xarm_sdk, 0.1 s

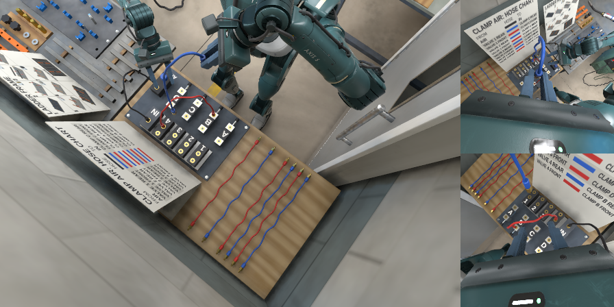R 445 -71 289, 36 50 -79, 82 -58 1, 43. L 408 115 592, 39 -47 -79, -76 -64 1, 14. Base. Camera 640 366 1208, -15 -12 -98, -62 79 0
right.set_servo_cartesian([445.2, -70.6, 289.4, 179.5, -37.9, 55.2])
right.set_gripper_position(334)
left.set_servo_cartesian([408.2, 114.5, 592.0, 179.6, -38.1, -49.7])
left.set_gripper_position(109)
base.move(0.0, 0.0, 0.0)

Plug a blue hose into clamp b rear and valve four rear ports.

right.set_servo_cartesian([445.3, -70.6, 289.2, 179.5, -37.9, 55.2])
left.set_servo_cartesian([408.2, 114.5, 592.1, 179.6, -38.2, -49.7])
left.set_gripper_position(1)
base.move(0.0, -0.1, 0.0)
